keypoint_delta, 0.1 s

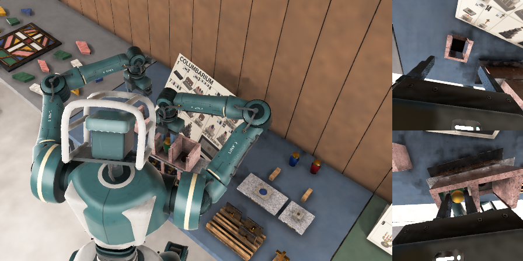R -56 1112 917, 0 100 0, 86 0 -51, 28. L -185 1117 1137, 0 100 1, 75 0 -66, 104. Base. Camera 1308, 3 75 66, 100 -4 0

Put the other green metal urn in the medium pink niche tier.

R500502500506500496494500504 L500500500 B500500500
